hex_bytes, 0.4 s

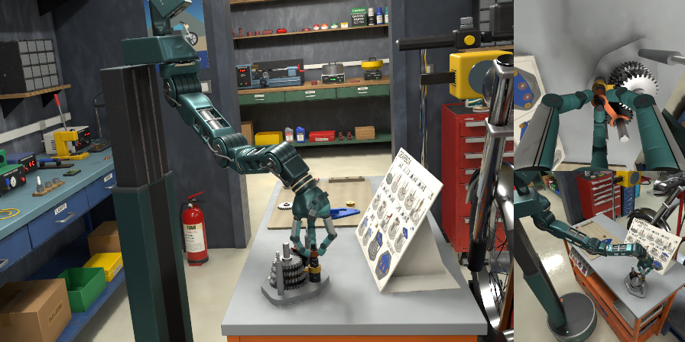R 97 530 1287, 0 100 0, -85 0 53, 20, tips 0 -19 151, 17 10 151, -15 9 151. Base. Camera 633, -2 24 97, 100 9 0

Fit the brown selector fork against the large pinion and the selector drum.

7FD8028487FE7FE7BDF6F800800800800800800800800800800800800
